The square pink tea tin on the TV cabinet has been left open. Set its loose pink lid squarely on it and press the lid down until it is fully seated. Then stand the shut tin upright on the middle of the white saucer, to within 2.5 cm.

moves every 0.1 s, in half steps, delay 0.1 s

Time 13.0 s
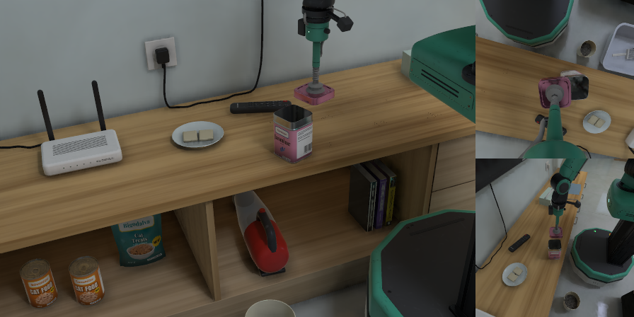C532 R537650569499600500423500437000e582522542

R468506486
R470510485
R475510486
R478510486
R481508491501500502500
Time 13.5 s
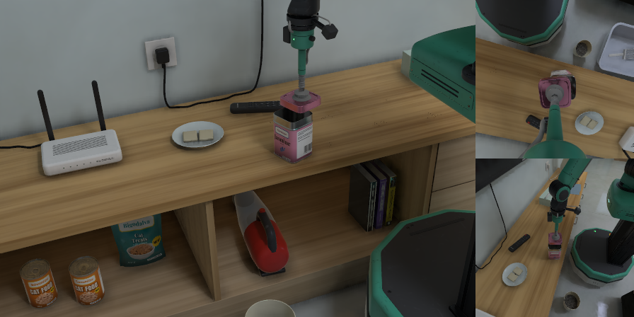C532 R529652564500600500423500436000e578525541

R487510492
R491510494
R493508497
R496506501
hold
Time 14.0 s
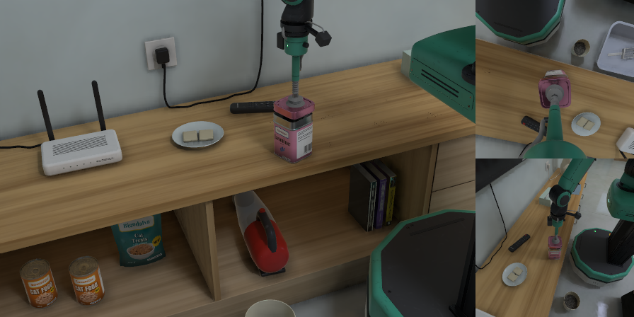C532 R526654562499600501423500436000e575527540

R500502500
hold
hold
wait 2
R498500501
R497502502
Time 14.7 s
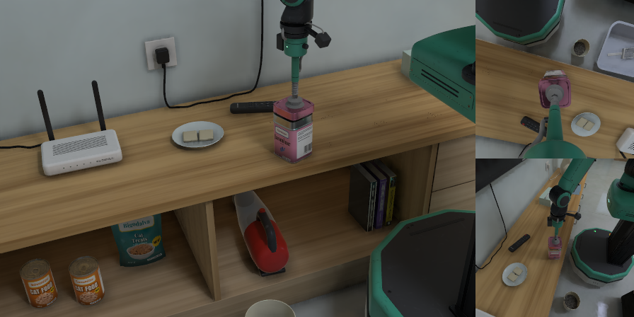C532 R526655562499600501423500436000e575527540

hold
R498504501
R498502501500502500500
R498502501
R498504501
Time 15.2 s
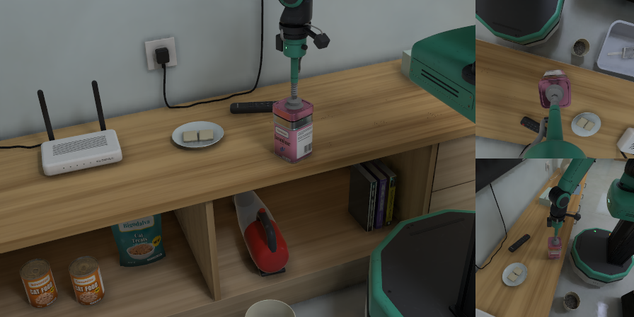C532 R525655562499600501423500437000e575528540

hold
R500504500
hold
R500504500
hold
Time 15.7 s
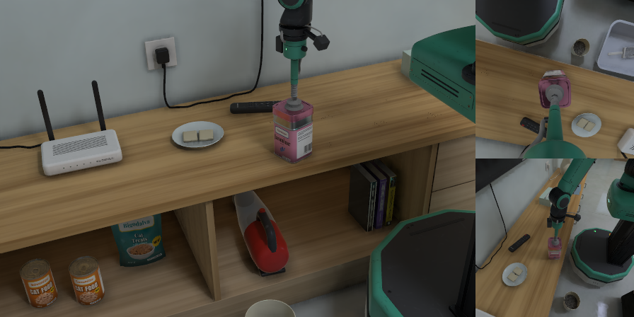C532 R525656562499600501423500437000e574529540

R498504501
hold
R501504502
hold
R501504502
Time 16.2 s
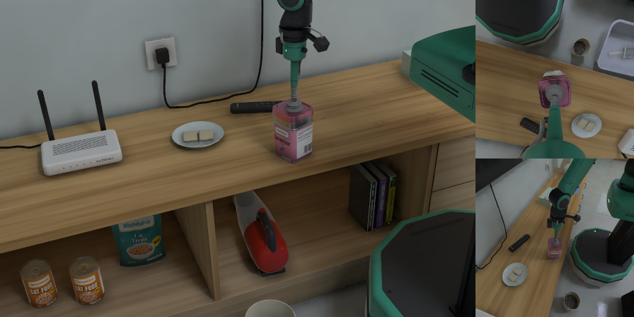C532 R525657562499600501423500437000e574529540

R498504501
hold
R498502501
R501504502
R501504502
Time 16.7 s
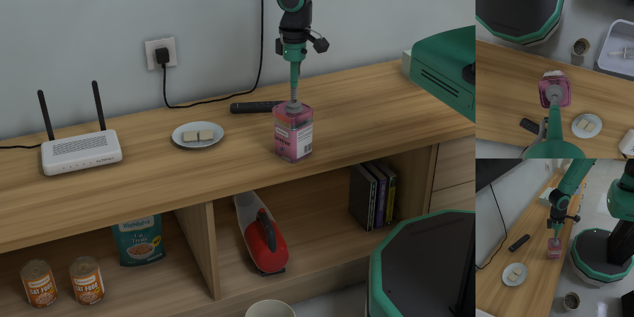C532 R525658562499600501423500437000e574530540

R500504500
R498504501
R498504501
hold
R501502502
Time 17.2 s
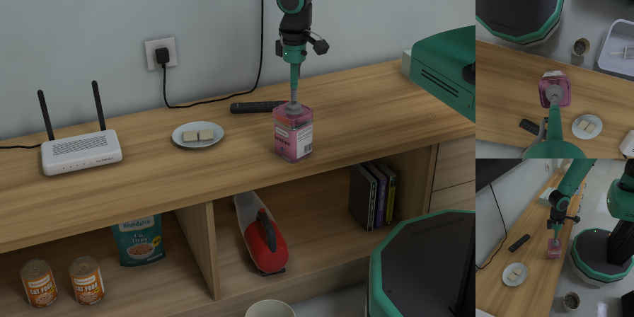C532 R525659562499600501423500437000e573530540

R500504503
R500504503
R500504503
hold
hold
hold
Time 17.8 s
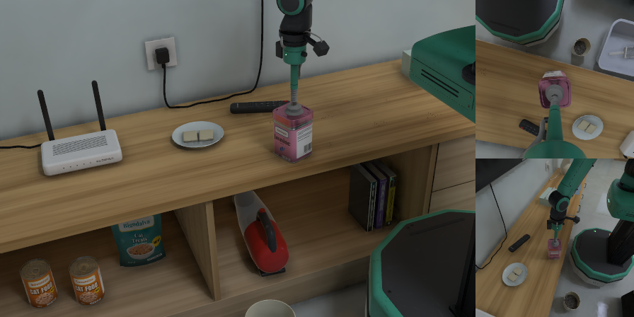C532 R525659562499600501423500437000e573531540

R500502500
hold
R500504500
R500504500499500498500
R498504501
R498506501
R500508500
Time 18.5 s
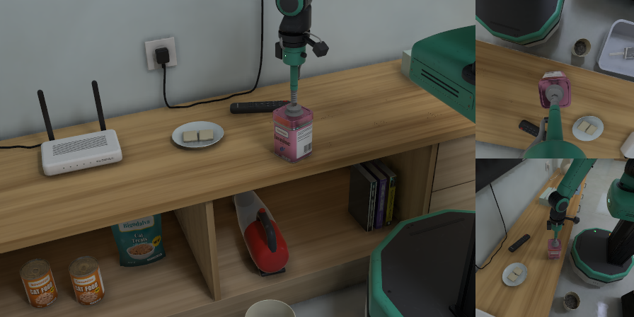C532 R525660562500600501423500437000e573531541

hold
R500510500
R501512502
hold
R500512500
R500514500
R502516499
hold
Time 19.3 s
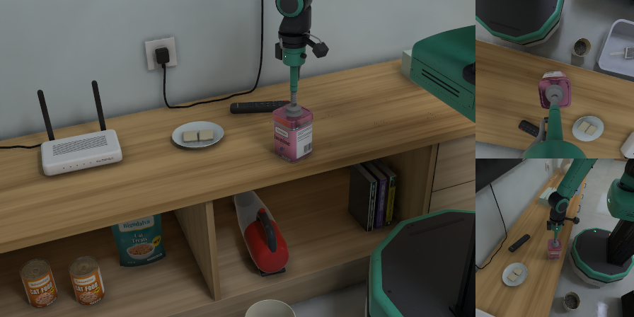C532 R525660562500600501423500437000e572532541

R500516500
R500518500
hold
R502520499
hold
R502522499
hold
R502524499
R502524499
R502526499
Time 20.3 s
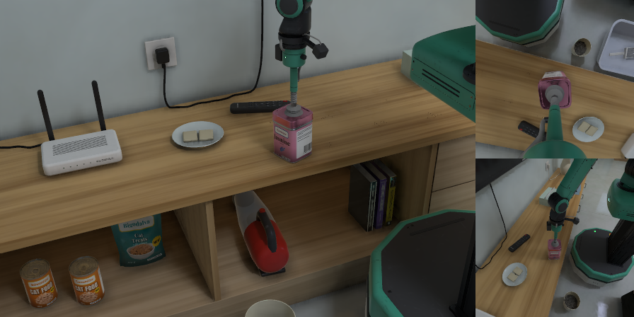C532 R525661562500600500423500437000e572533541

R502526499
R502528499
R502528499
R498502501
R500502500
R500502500
hold
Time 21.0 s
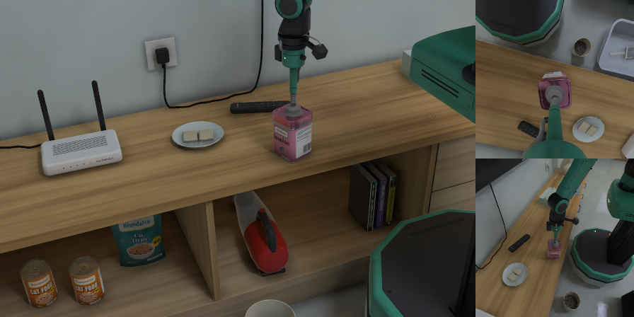C532 R525661562500600501423500437000e572533541

hold
hold
R502500499
R502496499
R500490500
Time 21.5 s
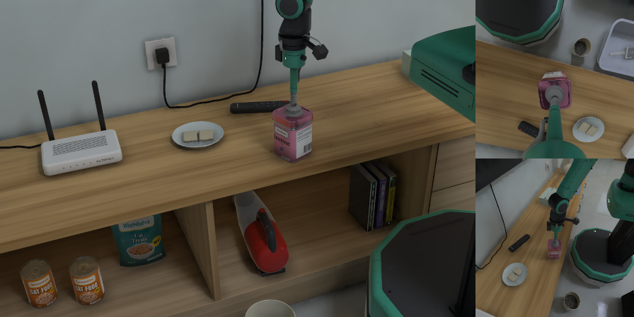C532 R525661562500600501423500437000e572532541

R497486502
R497484502
R498482501
R498480501
R500480503
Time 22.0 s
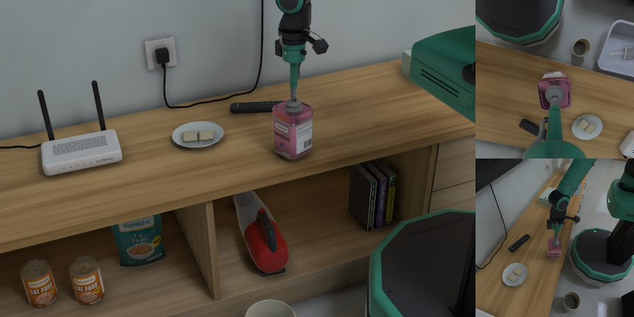C532 R525658562500600501423500437000e573530540

R500484503
R498486504
R498488504
R498490504
R498494501
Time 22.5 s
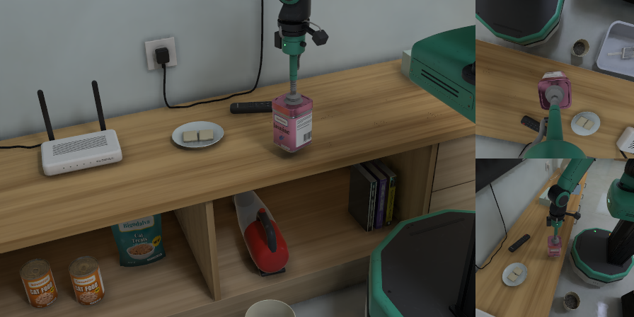C532 R525653562500600501423500437000e575527539

hold
hold
hold
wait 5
R497498502500498500500
R495498503
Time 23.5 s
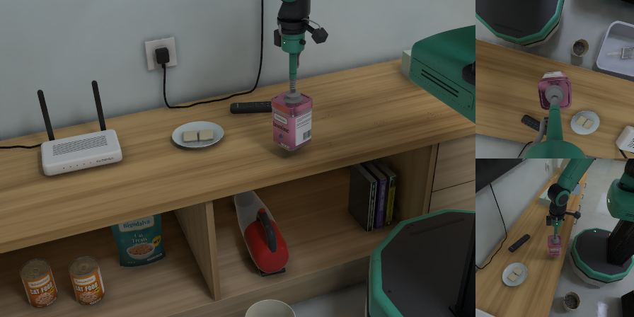C532 R524652562500600501423500436000e575527539

R492498506500498500500
R490498507498496501500
R486498508500494503500
R483496507501494502500
R477494509501492502500
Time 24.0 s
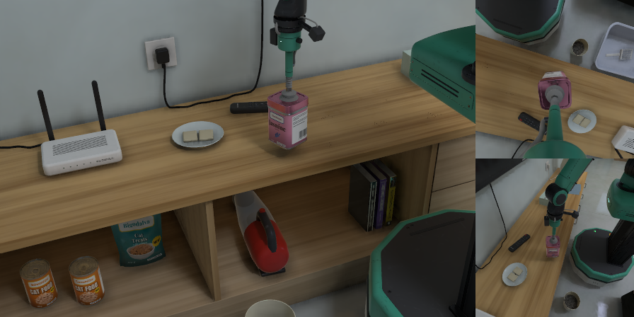C532 R521652564499600501426500433000e574528540

R474496511501492502500
R473498514502492503500
R469498515502490503500
R464498516502488503500
R460498516503488505500
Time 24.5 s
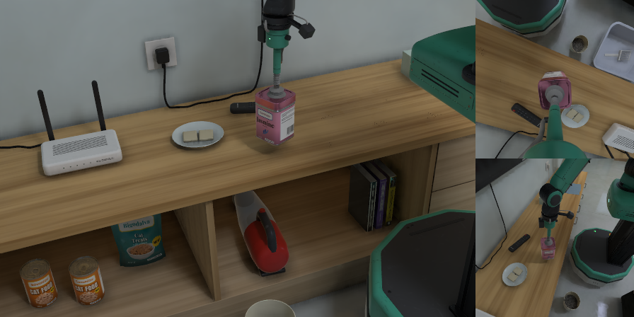C532 R514651567497600502431499427000e572531541

R458496517503488505500
R455494520503486505500
R455498520505486507500
R457502519505488507500
R457500519503488508500
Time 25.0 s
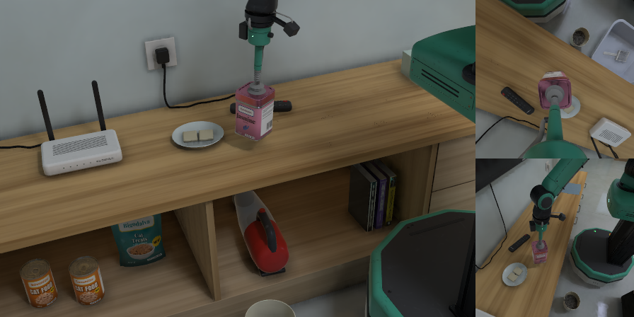C532 R503650571492600505441499419000e568536542

R455500520503488508500
R455502520505490507500
R452504519505490507500
R454506518503490505500
R457506519503490505500
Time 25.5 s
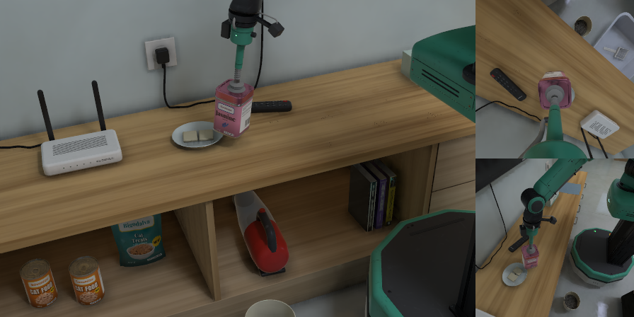C532 R490650576486599507450499413000e564544544

R460508516505490507500
R464508516503492505500
R468508513503494505500
R470506514503496505500
R474506511502496503500
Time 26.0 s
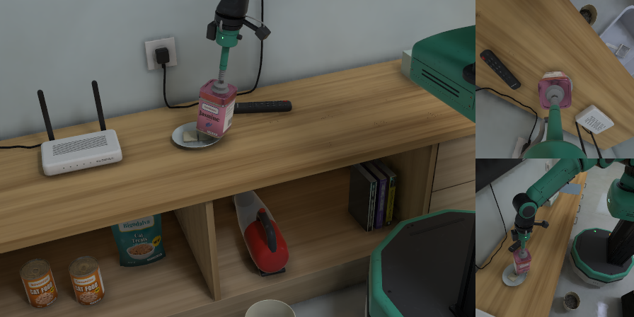C532 R481652580481598509457500410000e560553545

R475508510501496502500
R480508510501496502500
R483506507
R486506505
R486506505
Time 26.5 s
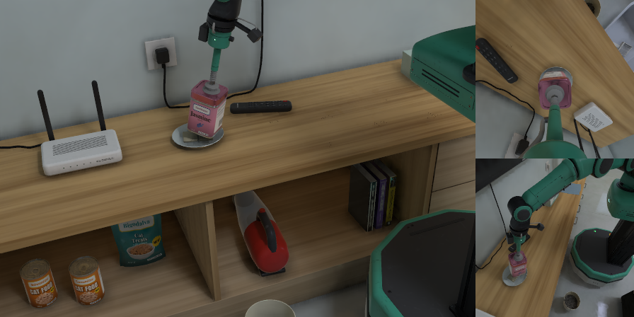C532 R475654582479597509459500409000e558561546

R489504505501498502500
R492506503
R492504503
hold
hold
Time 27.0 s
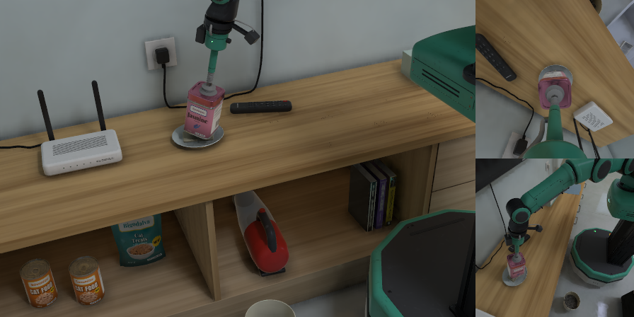C532 R474655583479597510460500408000e558565547

R497500502
hold
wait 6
R496502501
R494502502
hold
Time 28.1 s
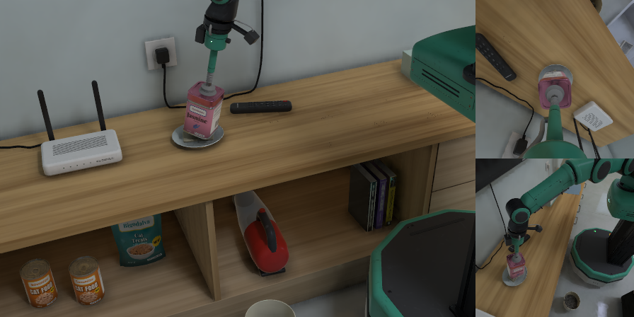C532 R473654583478597510460500408000e558565547

hold
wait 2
R497504500
R496504501
R496504501
R496504501
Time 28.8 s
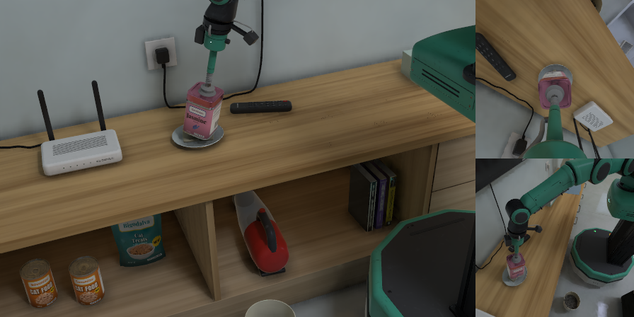C532 R473655583478597510460500408000e557566547

R494504502
R494504502
R496504501
R496506501
hold
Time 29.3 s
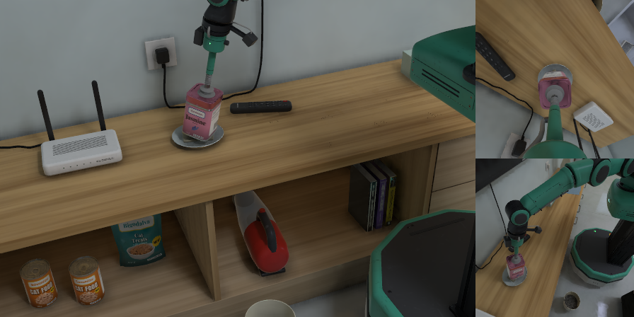C532 R472656583478597510460500408000e557568546

R497504502
hold
hold
R497504502
hold
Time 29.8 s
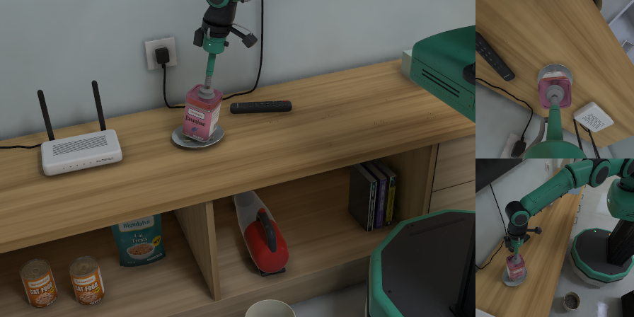C532 R472657583478597510460500408000e557569547

R497504502
hold
R497504500
R497504500
hold
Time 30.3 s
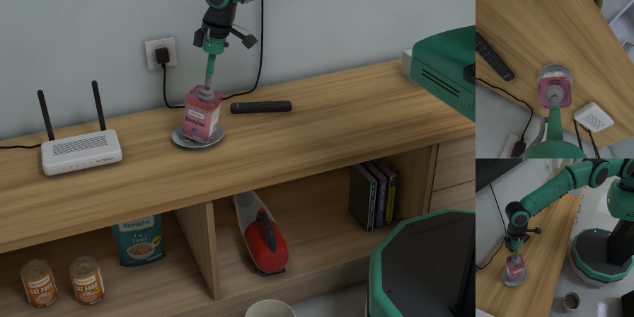C532 R472657583478597510460500408000e557570547

R497504502
R497506502
hold
hold
R498502501
hold
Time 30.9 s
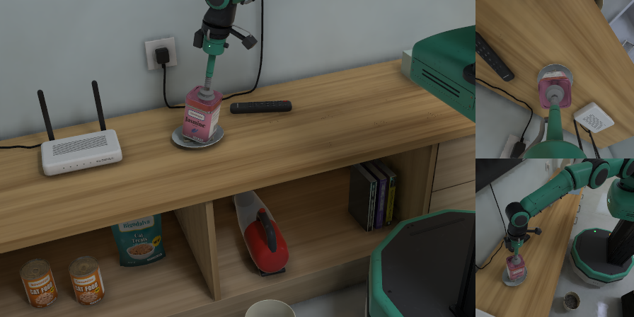C532 R472657583478597510460500408000e557570547

hold
R496502501
hold
hold
R497502502500500500530
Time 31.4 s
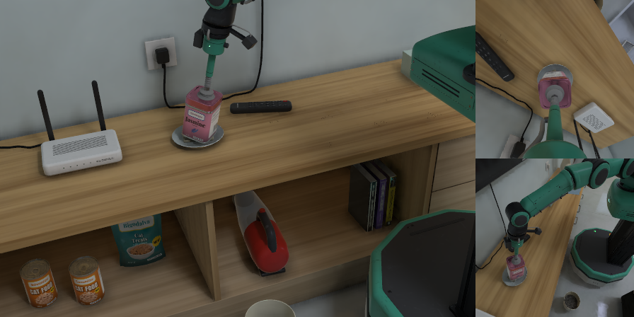C532 R472657583478597510460500408000e557570547

hold
hold
hold
R505496497
hold
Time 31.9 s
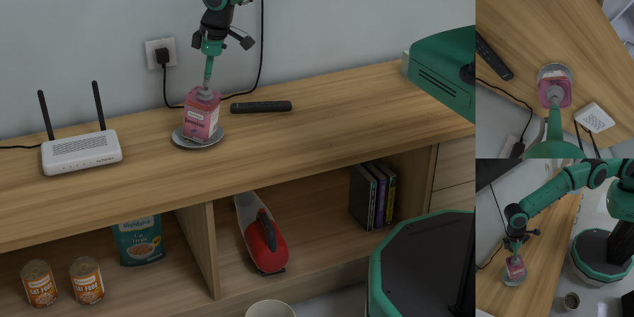C532 R471658584479597510460500408040e557569546

hold
hold
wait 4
R504496499
R508496497
hold
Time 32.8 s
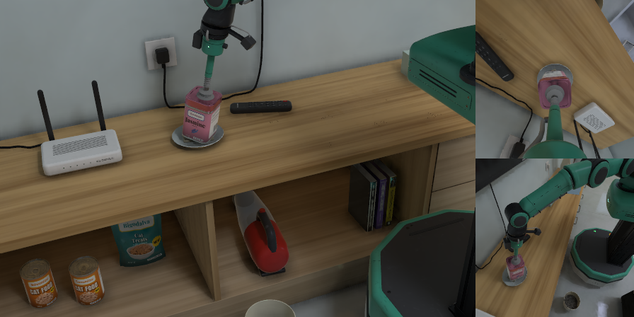C532 R472657583479597510460500408040e557567546

R503498498
hold
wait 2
R500498500
R500498500500500503500
R500498500
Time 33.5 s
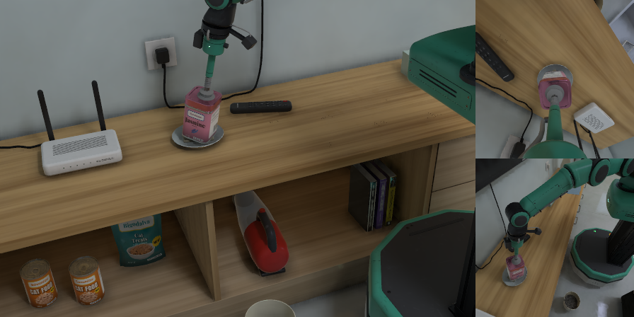C532 R472658583478597510460500408040e557567546

R498498501
R497500502501500502500
R497498502
R498498501501500502500
R498498501
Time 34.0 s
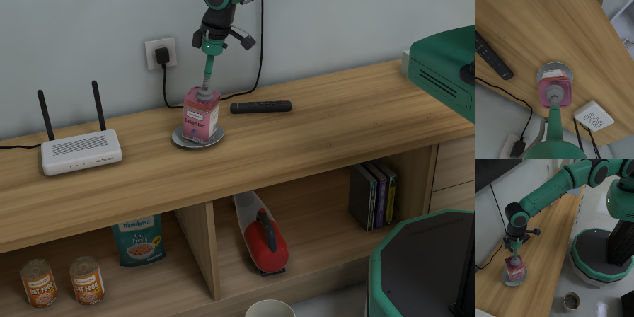C532 R471657584477597510460500408040e557568547

R496496501502500503500
R496496501
R497496500501500504500
R497498502
R495496503502500503500
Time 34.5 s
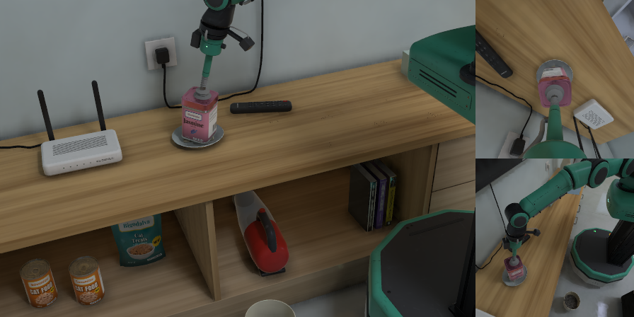C532 R469657584474596511460500408040e557569547

R498500501
R496496501
R497498502500500503500
R497498502501500504500
R498498501
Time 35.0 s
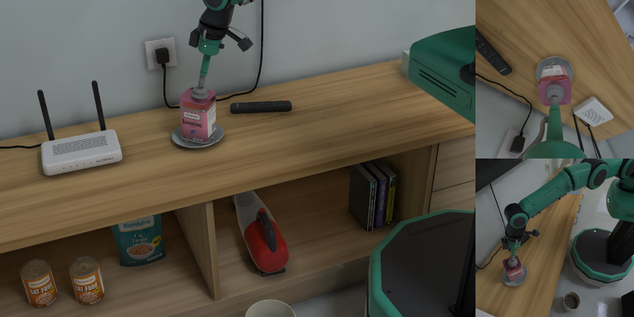C532 R468657585473596511460500408040e557570547

R499498498501500502500
R497498500
R500498500501500502500
R502500499
R500498500
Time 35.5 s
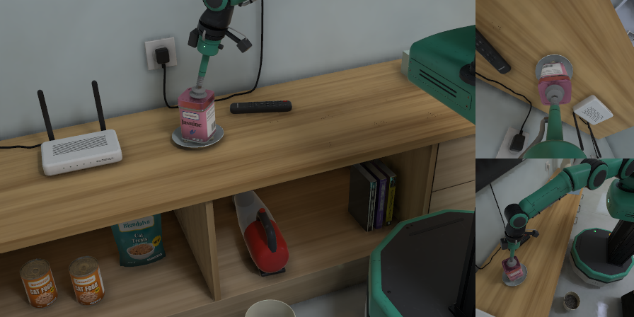C532 R466657586471595512460500408040e557570547

hold
hold
hold
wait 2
R503496498
R503492498
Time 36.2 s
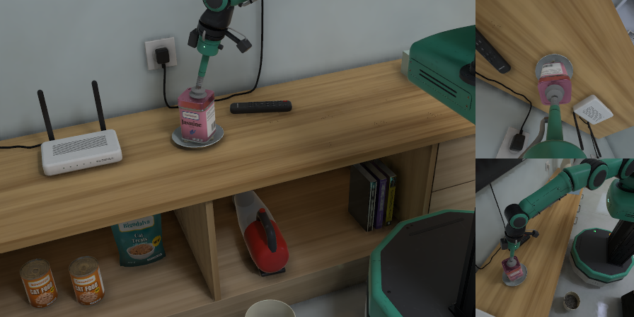C532 R466657586471595512460500408040e557570547

R503488498
R505486497
R509482496
R509476496
R511474495
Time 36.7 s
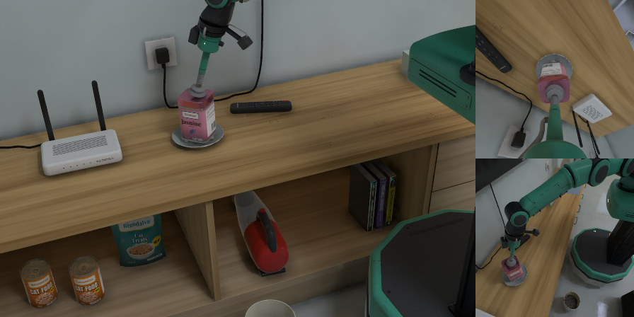C532 R467654585471595512460500408040e558564546

R514472495
R517470493
R520468493
R520468490499500498500
R523468488498500497500
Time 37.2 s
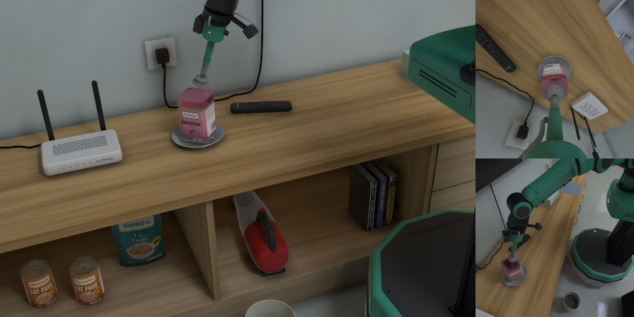C532 R471647584471595513460500408040e560553545

R527468486498500497500
R531466485499500496500
R534468486498500494500
R534468486497500495500
R537474486497500495500
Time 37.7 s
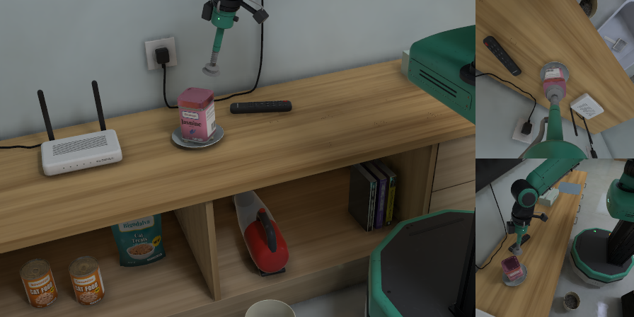C532 R478639580474596511460500408040e564543543

R537476486498500494500
R534478486498500494500
R528480487498500494500
R520486490
R513492494499500498500
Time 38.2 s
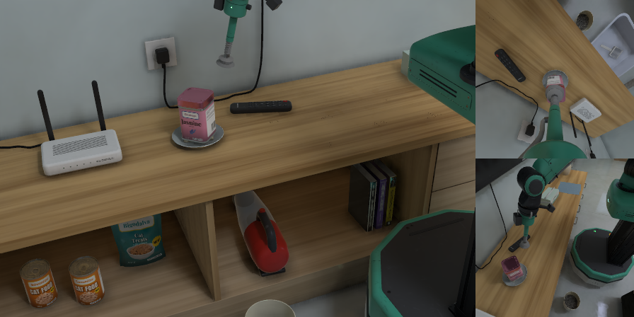C532 R487633577479597509460500408040e569533541

R508496497
R504498499
hold
hold
hold
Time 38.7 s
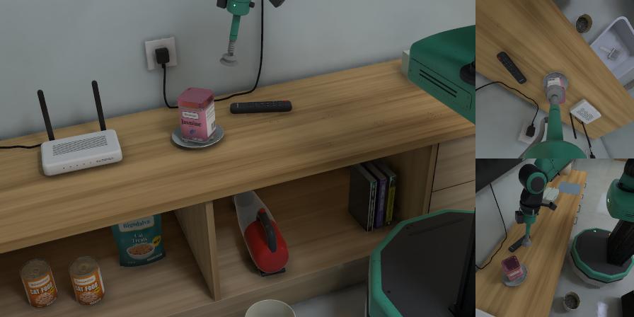C532 R488632576479597509460500408040e570532541

hold
hold
hold
hold
hold
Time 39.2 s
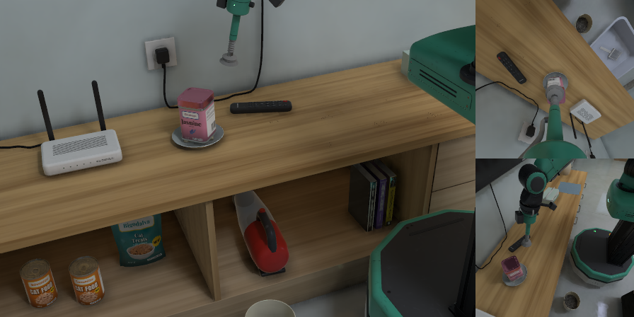C532 R488632576479597509460500408040e570532541

done
